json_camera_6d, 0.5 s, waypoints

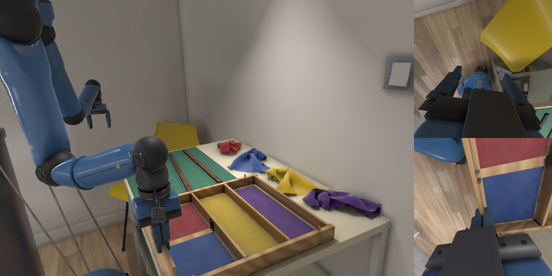R -104 245 645, 6 95 31, 91 -18 38, 7. L -606 -69 1590, 6 95 31, 100 -6 0, 94. Base. Camera 1286, -7 -95 -31
{"right": {"position": [-0.104, 0.245, 0.645], "rotation": [-0.414, -0.254, 0.874, 0.908, -0.181, 0.377], "gripper": 0.007}, "left": {"position": [-0.606, -0.069, 1.590], "rotation": [-0.024, -0.311, 0.950, 0.998, -0.065, 0.004], "gripper": 0.094}, "base": [0.000, 0.000, 0.000]}

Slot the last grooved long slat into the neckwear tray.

{"right": {"position": [-0.103, 0.249, 0.646], "rotation": [-0.412, -0.253, 0.876, 0.909, -0.183, 0.374], "gripper": 0.000}, "left": {"position": [-0.607, -0.069, 1.590], "rotation": [-0.024, -0.310, 0.950, 0.998, -0.065, 0.004], "gripper": 0.094}, "base": [0.000, 0.000, 0.000]}
